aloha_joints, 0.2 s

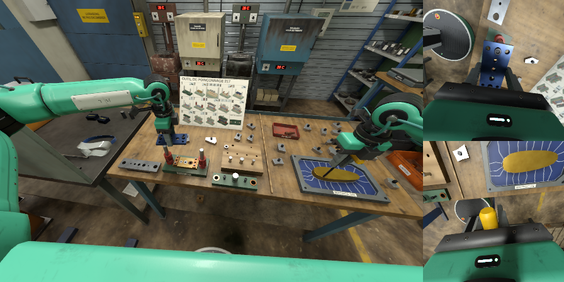R joints 113 82 -107 124 -84 93 -137, 435 -412 218, 0 0 -100, -1 -100 0, 19. L joints 101 45 -99 111 -83 86 -20, 539 189 208, -1 0 -100, 100 8 -1, 56. Torso joints 682. Base. Head 3 46. Camera 136 2 614, 69 4 -72, 5 -100 0
[1.766, 0.783, -1.720, 1.934, -1.440, 1.509, -0.351, 0.51, 1.968, 1.427, -1.860, 2.167, -1.470, 1.620, -2.394, 0.17, 0.682, 0.000, 0.000, 0.000, 0.051, 0.798]

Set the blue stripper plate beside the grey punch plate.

[1.781, 0.901, -1.721, 1.955, -1.439, 1.534, -0.202, 0.41, 1.968, 1.427, -1.860, 2.167, -1.471, 1.620, -2.395, 0.10, 0.682, 0.000, 0.000, 0.000, 0.053, 0.798]
